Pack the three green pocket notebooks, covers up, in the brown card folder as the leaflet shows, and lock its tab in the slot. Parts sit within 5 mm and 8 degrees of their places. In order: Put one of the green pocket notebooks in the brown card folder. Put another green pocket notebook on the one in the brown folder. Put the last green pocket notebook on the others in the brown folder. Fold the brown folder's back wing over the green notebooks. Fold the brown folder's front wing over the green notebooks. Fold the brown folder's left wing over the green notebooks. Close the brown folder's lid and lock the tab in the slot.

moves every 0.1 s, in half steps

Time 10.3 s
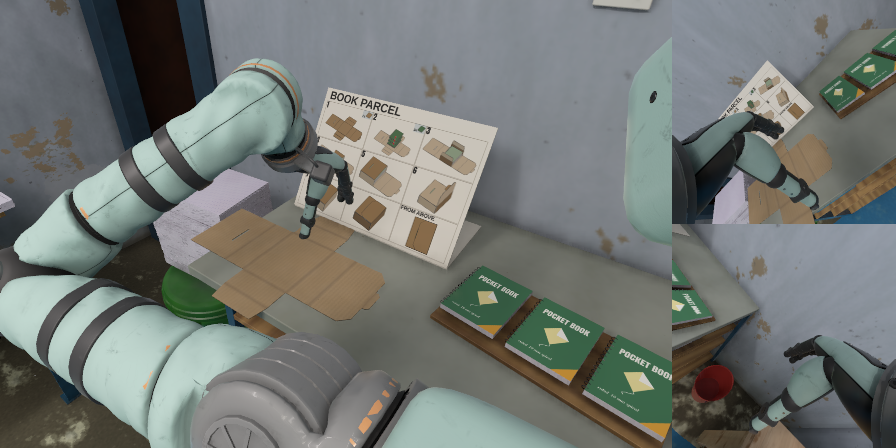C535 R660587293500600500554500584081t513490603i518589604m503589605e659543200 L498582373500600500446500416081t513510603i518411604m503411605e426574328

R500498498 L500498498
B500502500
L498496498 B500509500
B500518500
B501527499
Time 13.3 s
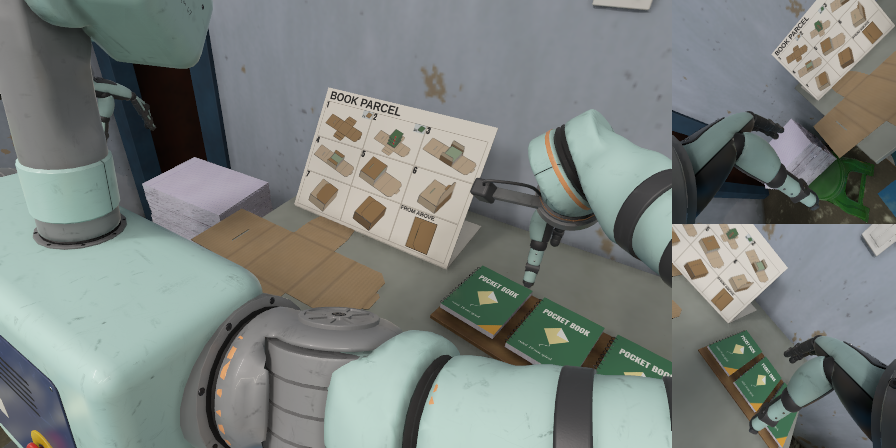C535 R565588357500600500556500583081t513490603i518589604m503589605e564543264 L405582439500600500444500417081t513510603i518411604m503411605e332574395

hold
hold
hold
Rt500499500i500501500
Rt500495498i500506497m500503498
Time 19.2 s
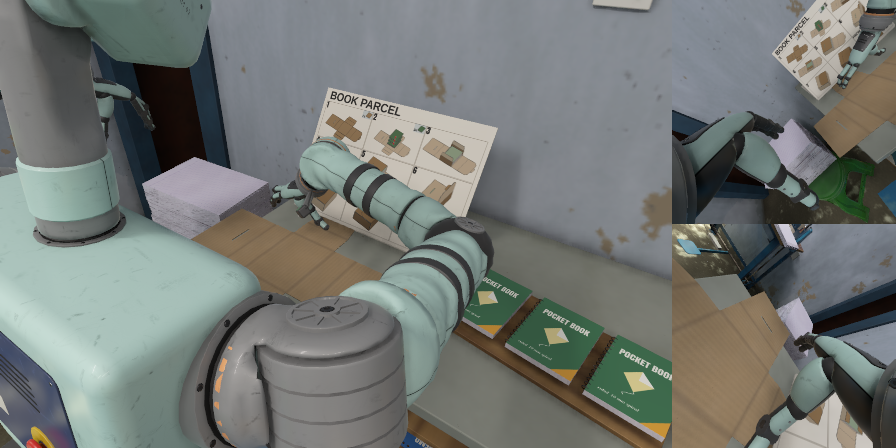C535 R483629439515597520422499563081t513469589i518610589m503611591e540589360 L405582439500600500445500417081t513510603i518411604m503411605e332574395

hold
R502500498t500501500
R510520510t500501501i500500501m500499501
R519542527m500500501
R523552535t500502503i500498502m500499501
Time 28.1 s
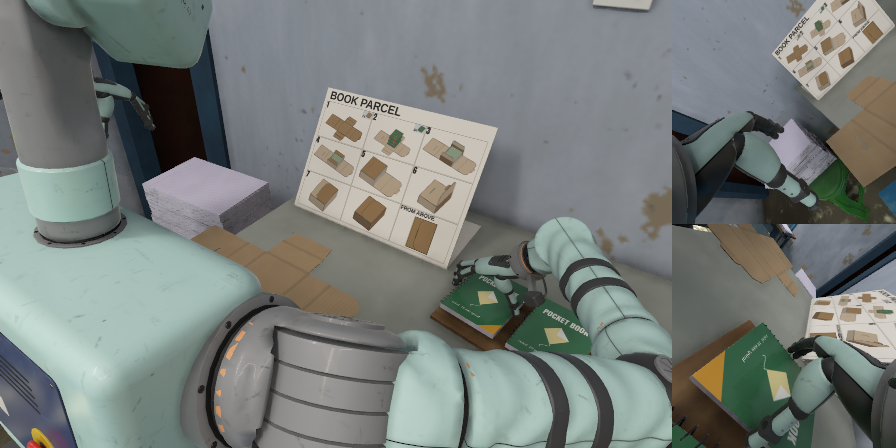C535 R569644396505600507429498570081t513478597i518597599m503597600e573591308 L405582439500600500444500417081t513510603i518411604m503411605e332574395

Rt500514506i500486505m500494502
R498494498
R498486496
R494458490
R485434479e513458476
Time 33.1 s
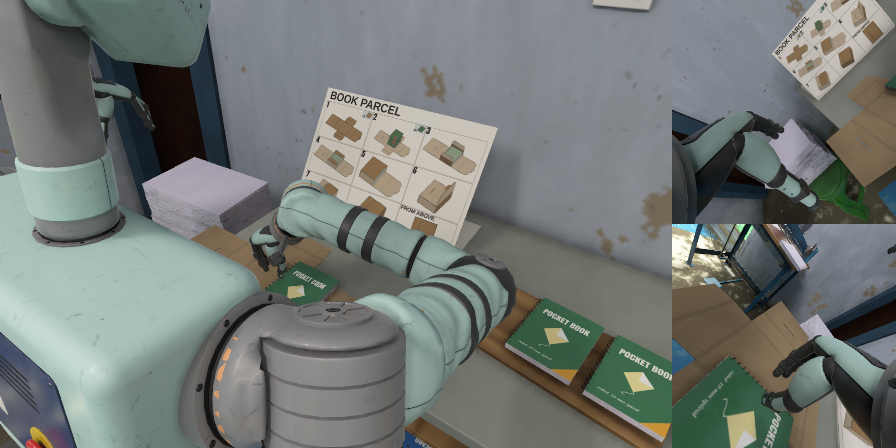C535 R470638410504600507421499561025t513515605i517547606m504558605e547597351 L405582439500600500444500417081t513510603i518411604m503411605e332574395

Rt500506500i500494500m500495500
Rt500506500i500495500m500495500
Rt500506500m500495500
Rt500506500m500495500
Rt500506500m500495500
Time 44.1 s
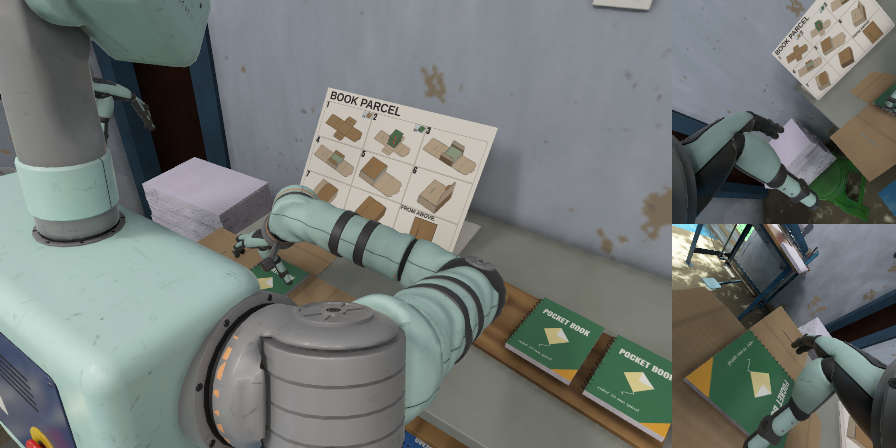C535 R467638410504600509420497560081t513473593i518606593m504606595e544599352 L405582439500600500444500417081t513510603i518411604m503411605e332574395

R569450473498502500500
R587474465500504500500e564484442
R596490462500504500500e565494428
R598496460498504500500
R596498460498504500500
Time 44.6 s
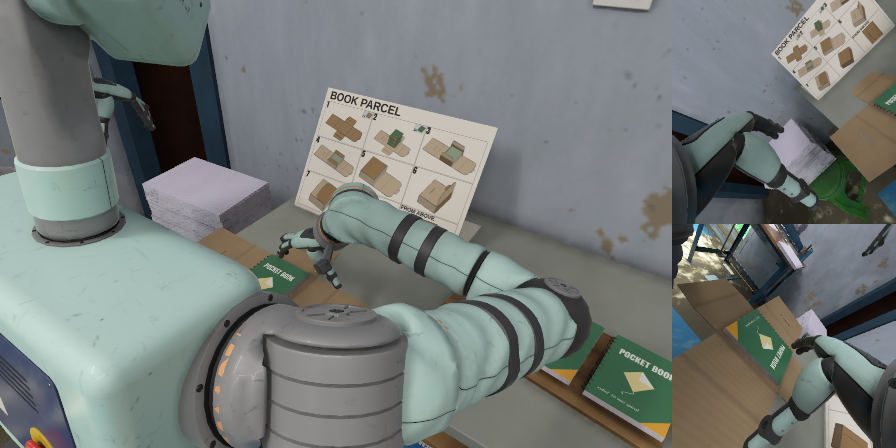C535 R491633401504600509422497563081t513473593i517606594m504605595e561594337 L405582439500600500444500417081t513510603i518411604m503411605e332574395

R596498462498504500500
R598498462498506500500
R596498460
R596498460500504500500
R596498460500504500500
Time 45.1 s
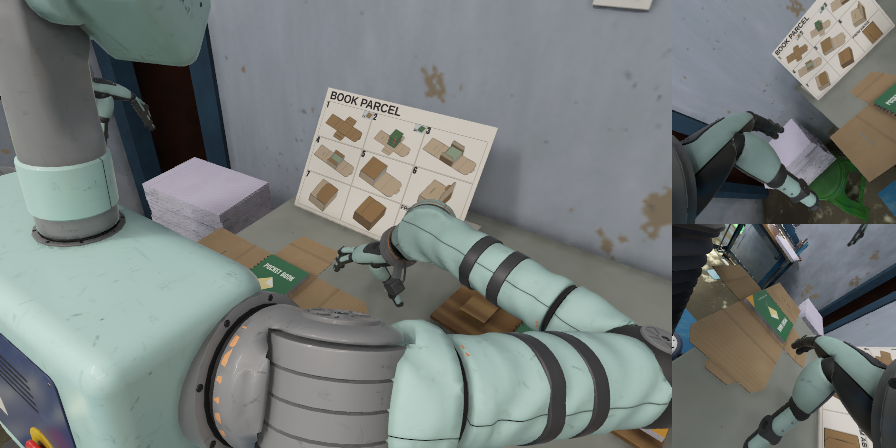C535 R517633390504600509425497566081t513473593i517606594m504605595e573588313 L405582439500600500444500417081t513510603i518411604m503411605e332574395

R596496462498504500500
R596496462498504498500
R596498462498504498500
R596498462498506500500
R595498464
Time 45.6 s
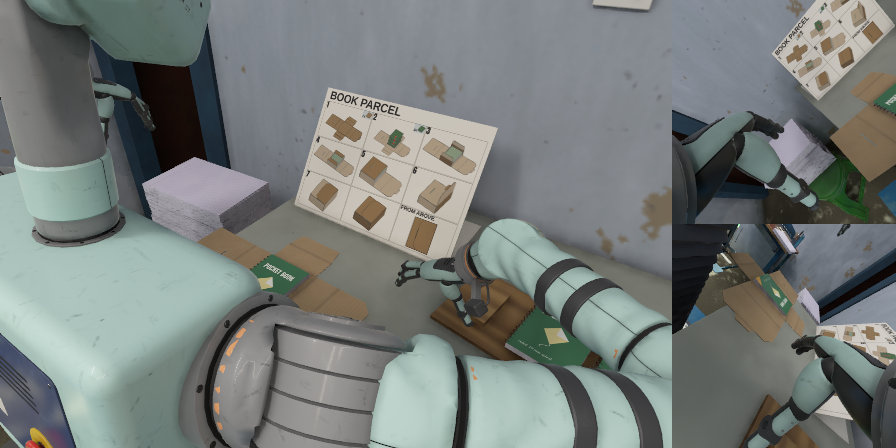C535 R544632380504600508428497569081t513473593i517606594m504605595e576580293 L405582439500600500444500417081t513510603i518411604m503411605e332574395

R595498468500504500500
R597496472
R599496480498502498500
R599496488
R600496492
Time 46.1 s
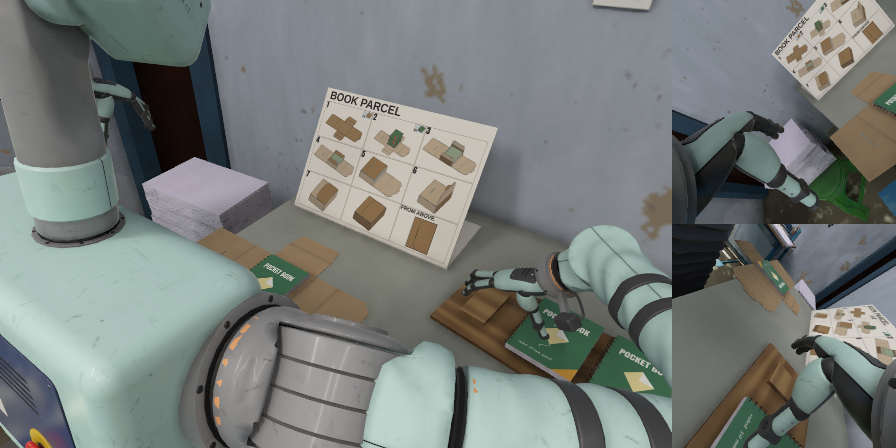C535 R569632374504600507429498570081t513473593i517606594m504605595e575577286 L405582439500600500444500417081t513510603i518411604m503411605e332574395

R600498496
R600498498
R592496498500502498500
R554496498
R516498499
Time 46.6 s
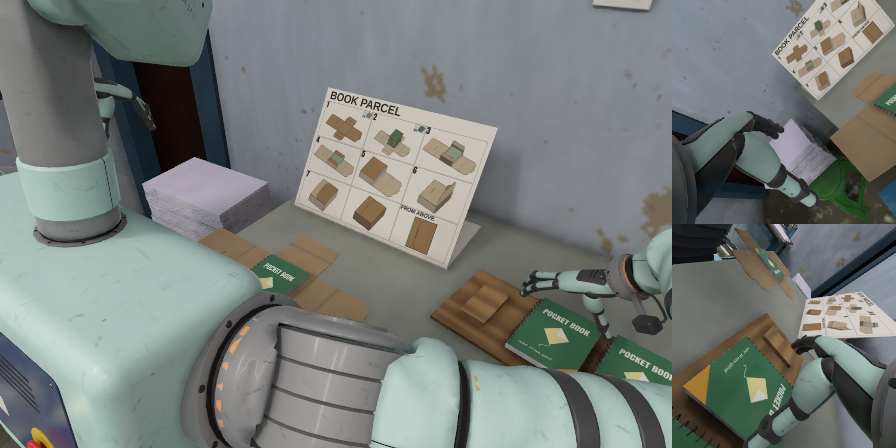C535 R593632373504600508430497571081t513473593i517606594m504605595e576580292 L405582439500600500444500417081t513510603i518411604m503411605e332574395

hold
R498496500
hold
R492498500
R452498500
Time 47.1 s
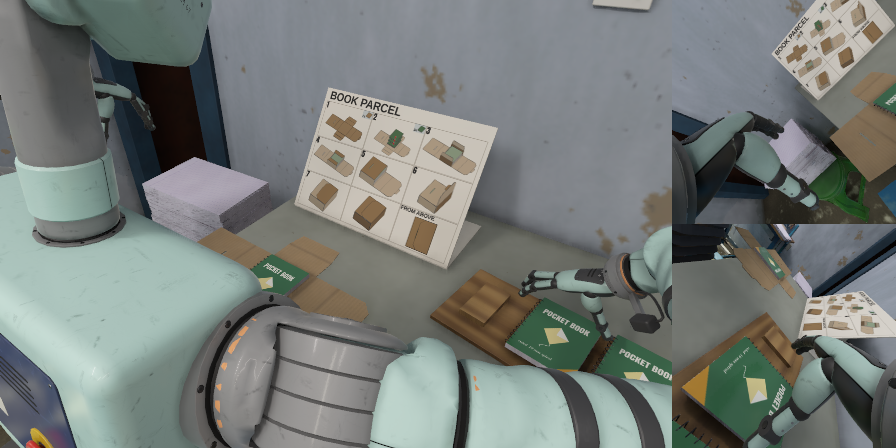C535 R591632374505600507430498571081t513473593i517606594m504605595e576580292 L405582439500600500445500417081t513510603i518411604m503411605e332574395

R412498501500498500500
R392498500
R390498502
R390500506500498500500
R391500512
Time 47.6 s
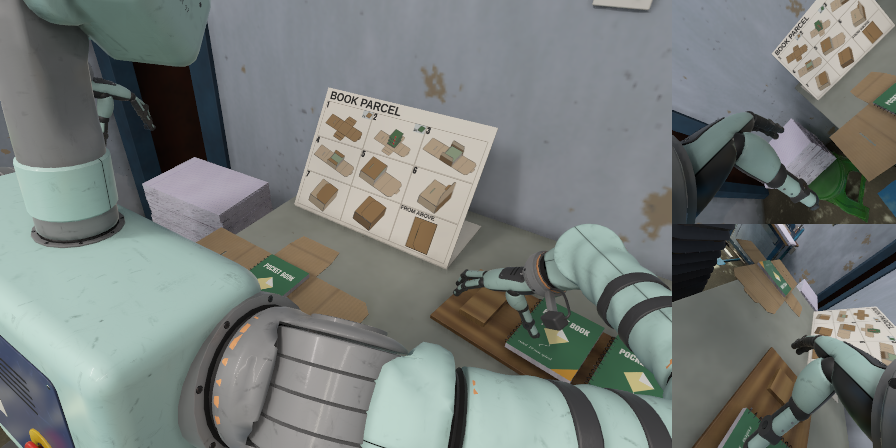C535 R562632375506600507429499570081t513473593i517606594m504605595e575578286 L405582439500600500445500417081t513510603i518411604m503411605e332574395

R393500518500496502500
R393502524e503512538
R395504532502496502500e502516550
R399504534502494500500e498526562
R399502536500494500500
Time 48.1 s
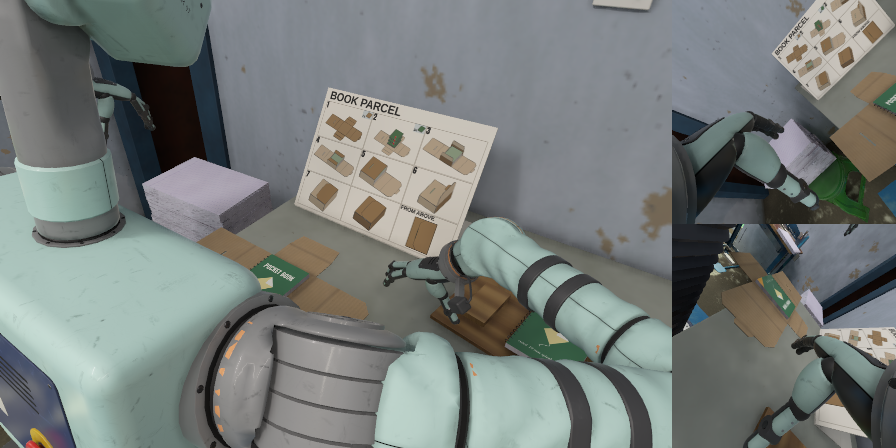C535 R534634384506600507426499567081t513473593i517606594m504605595e576582297 L405582439500600500445500417081t513510603i518411604m503411605e332574395

R399502536500496502500
R401504536502496502500
R401504536502494500500
R401504536
R401504534502496500500
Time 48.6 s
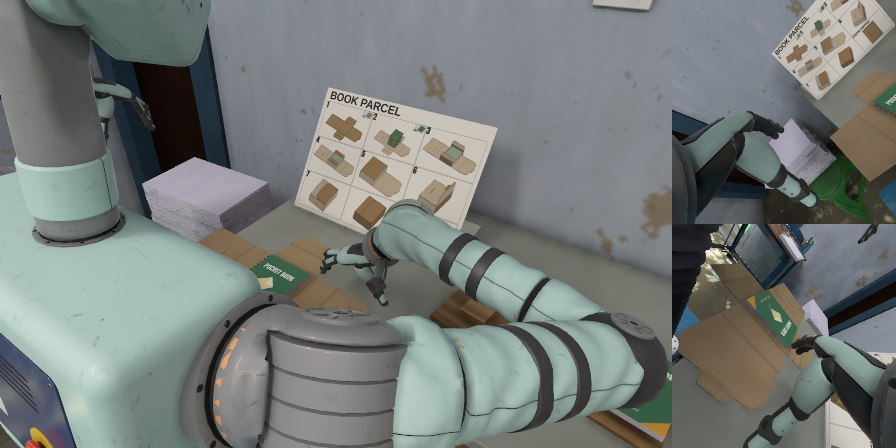C535 R506636395505600507423499564081t513473593i517606594m504605595e570590320 L405582439500600500445500417081t513510603i518411604m503411605e332574395

R401504534502496502500
R401504536502496502500
R401504536500496500500
R401504534500496500500
R403506534502494500500
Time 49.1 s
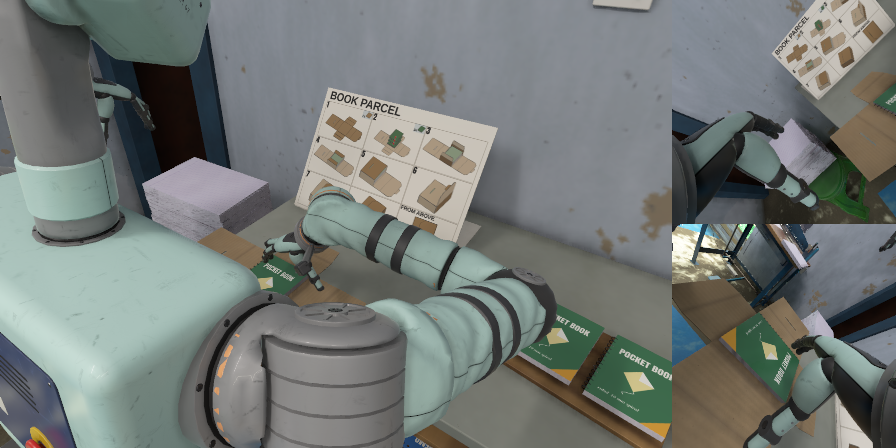C535 R478638406505600507421499561081t513473593i517606594m504605595e555596343 L405582439500600500445500417081t513510603i518411604m503411605e332574395

R407508534
R433526523502498502500
R463540513502498502500
R486528503
R498508498
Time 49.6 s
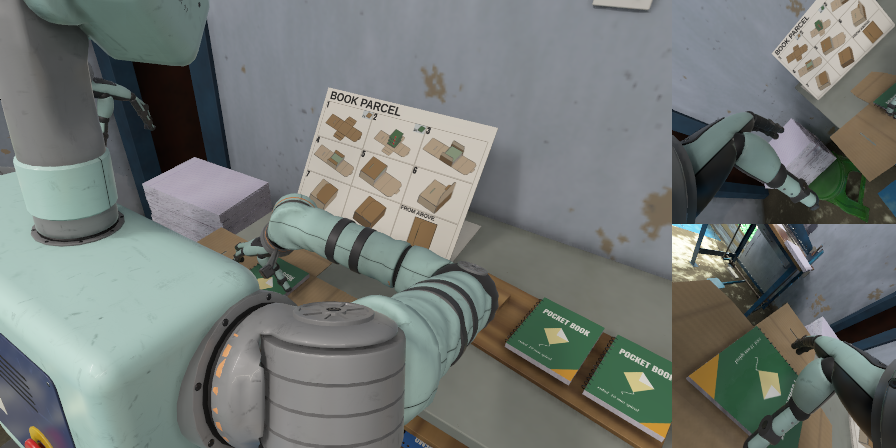C535 R465645411504600508419499559081t513473593i517606594m504605595e542601352 L405582439500600500445500417081t513510603i518411604m503411605e332573395

hold
hold
R502510500
R502522502
R502520500
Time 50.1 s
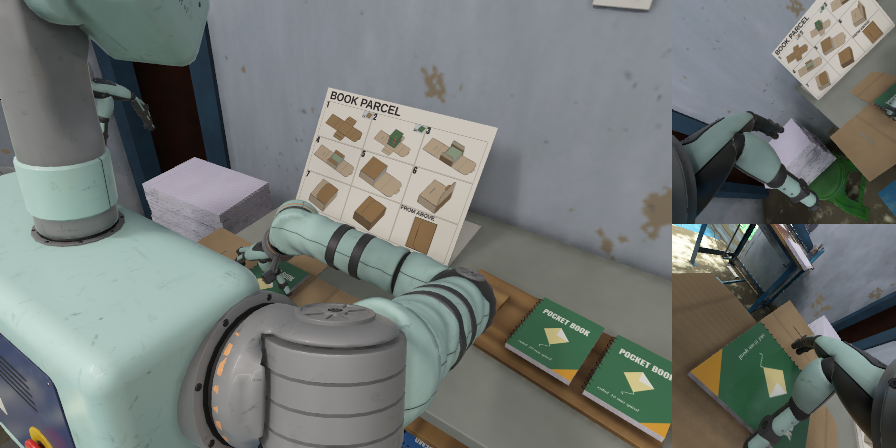C535 R465648411504600508419498559081t513473593i517606594m504605595e542603352 L405582439500600500445500417081t513510603i518411604m503411605e332574395

R502512498
hold
R500500496
Rt500503502i500494503m500497502
Rt500505504i500492505m500495504
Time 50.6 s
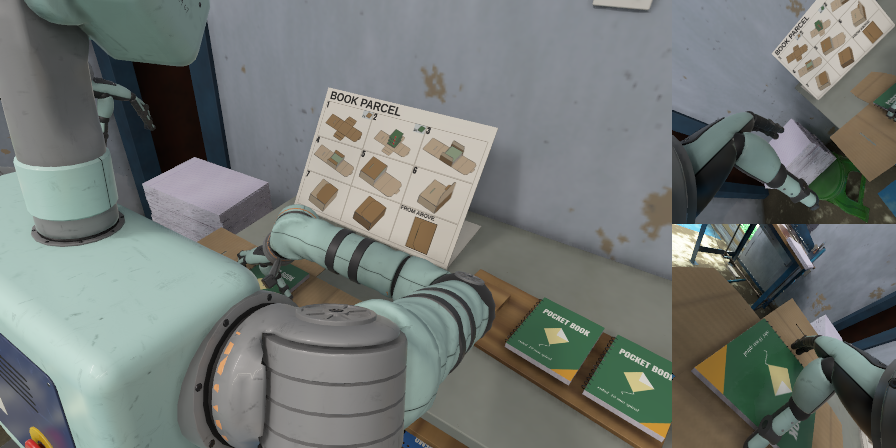C535 R465650411504600508419498559081t513474594i517603596m504604596e541604351 L405582439500600500444500417081t513510603i518411604m503411605e332574395

R500496498
Ri500501499m500495503
R500498498t500497498i500501499m500495504
Rm500497502
Rt500504501i500495503m500498500
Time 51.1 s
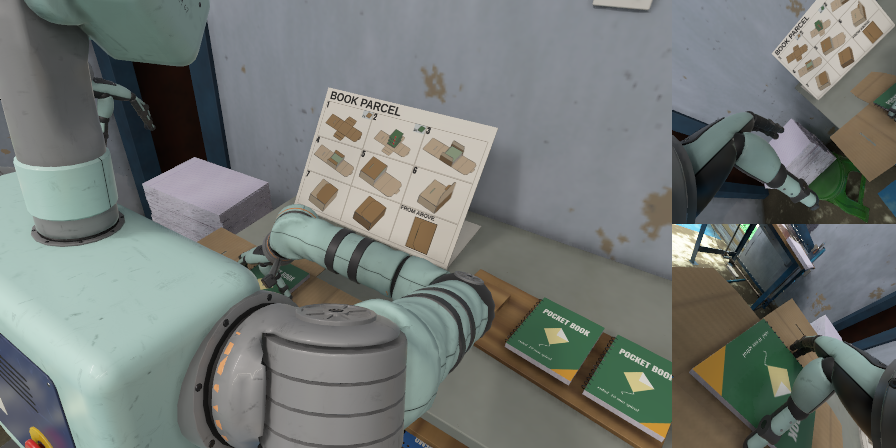C535 R465650411504600508419498559081t513474594i517602596m504599601e541604351 L405582439500600500444500417081t513510603i518411604m503411605e332574395

Rt500511505i500490505m500496500
Rt500516507i500488505m500495500
Rm500494501
R502492498i500489504m500493502
R502488500
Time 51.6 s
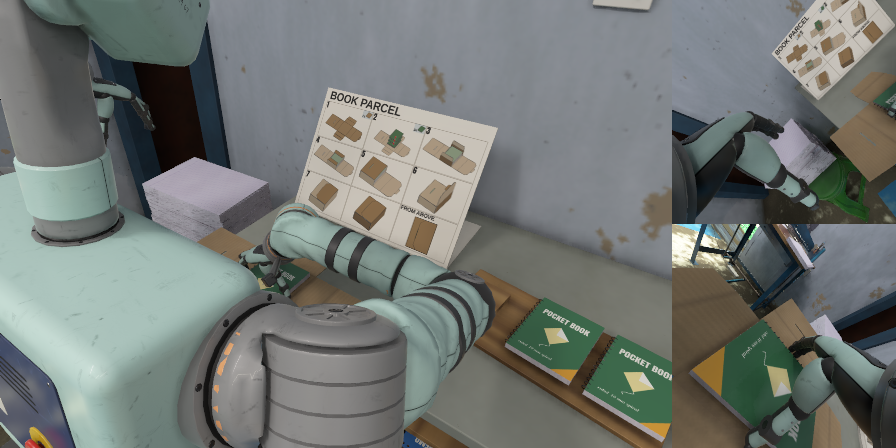C535 R465649412504600508419498559081t513478597i518599598m504598600e542604351 L405582439500600500444500417081t513510603i518411604m503411605e332574395

R504488500
R508492498t500511505
R506500496
R502504496
R500504498
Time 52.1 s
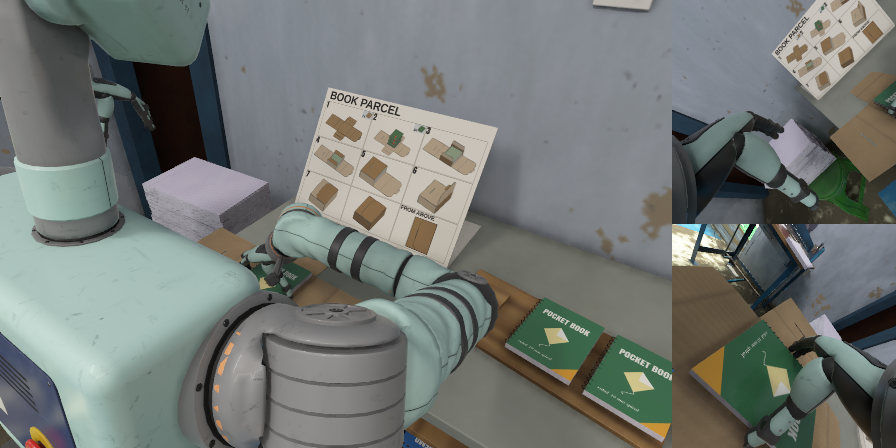C535 R466649412504600508419498559081t513479597i518599598m504598600e542604351 L405582439500600500444500417081t513510603i518411604m503411605e332574395

R500502498
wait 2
Rt499505502i500495502m500496501
Rt501500500i500500501m500499500
Rt499499499i500501499m500501499
Rt500498498i500501499m500501499
R500498498t499497498i500501498m500502498
Rt499497498i500502498m500503498
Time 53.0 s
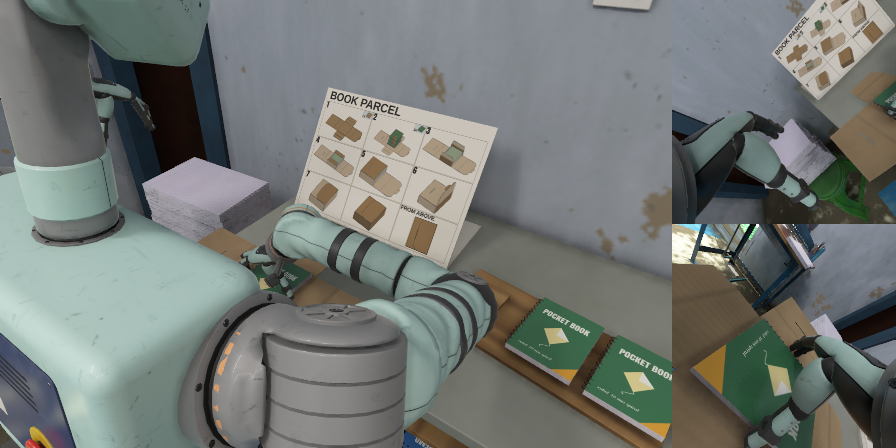C535 R466650412504600508419498559081t513476596i518602596m504601598e542604351 L405582439500600500444500417081t513510603i518411604m503411605e332574395

Rt500495496i500504497m500504497
Ri500502499m500503498
Rt500498499m500503498
hold
Rt500501501i500501500
Ri500501499
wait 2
R502454496e506482508
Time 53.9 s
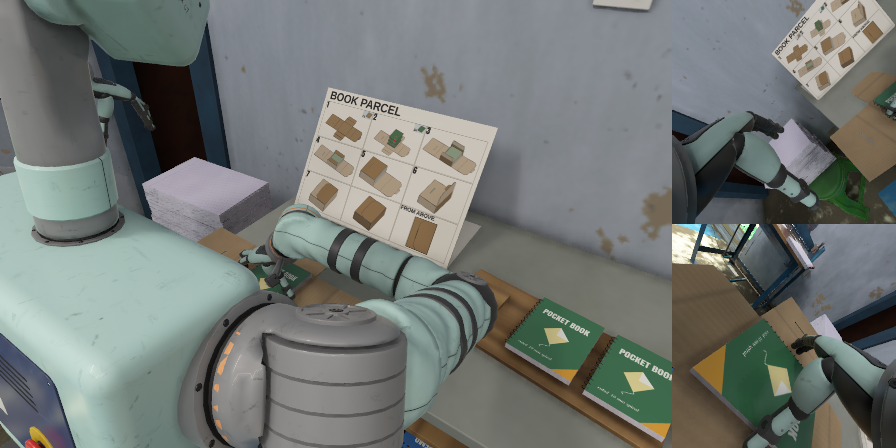C535 R466650412504600508419498559081t513473593i518605594m504606595e542604351 L405582439500600500444500417081t513510603i518411604m503411605e332574395

R510416494
R537422483500502500500
R565446471500504500500
R586472463500504500500
R594488462498504500500
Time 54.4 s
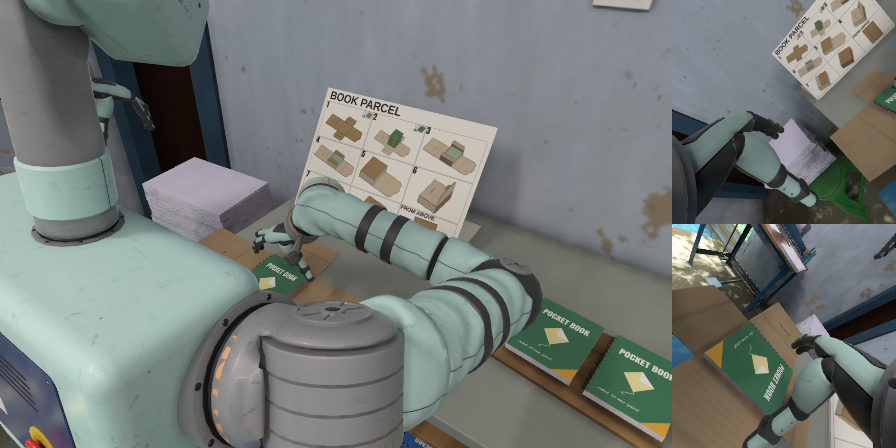C535 R476634408504600509421498561081t513473593i518605594m504606595e554595345 L405582439500600500444500417081t513510603i518411604m503411605e332574395

R596494462498504500500
R596496460498504500500
R596496460500504500500
R596496460500504500500
R596496460498504498500
